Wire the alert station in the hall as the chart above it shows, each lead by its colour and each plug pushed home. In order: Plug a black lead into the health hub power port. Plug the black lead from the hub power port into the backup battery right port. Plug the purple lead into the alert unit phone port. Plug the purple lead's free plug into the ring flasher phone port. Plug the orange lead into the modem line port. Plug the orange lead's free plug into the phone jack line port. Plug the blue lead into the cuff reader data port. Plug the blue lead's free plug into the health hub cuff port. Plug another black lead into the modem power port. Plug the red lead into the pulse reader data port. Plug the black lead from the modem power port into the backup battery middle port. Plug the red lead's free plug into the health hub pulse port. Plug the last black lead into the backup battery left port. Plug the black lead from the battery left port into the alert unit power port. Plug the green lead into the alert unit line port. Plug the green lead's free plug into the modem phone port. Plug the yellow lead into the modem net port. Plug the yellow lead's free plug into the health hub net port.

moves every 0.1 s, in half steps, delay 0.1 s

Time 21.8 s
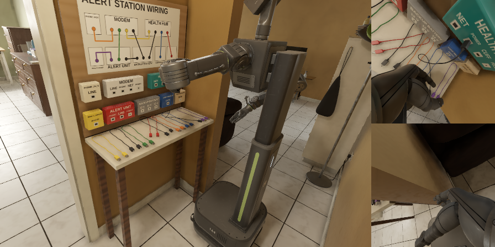C526 R599643572439533428462568563081t513490603i518589604m503589605r489590602l476588586e685567559 L496581530567527569546412491016t513481605i513441606m505464562r492466555l482467550e491540423

L574564512538572535500e501556526
L570564513540570534500
L563560517543570535500
L554558521544568537500
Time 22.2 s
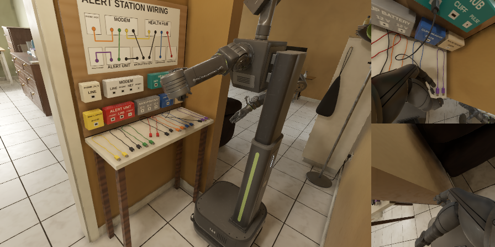C526 R599643572439533428462568563081t513490603i518589604m503589605r489590602l476588586e686567559 L509593532586531540549430449016t513481605i513441606m505464562r492466555l482467550e492550428

L547556524546566538500
L544554528548564537500
L541556527550564536500
L538570524547562533500
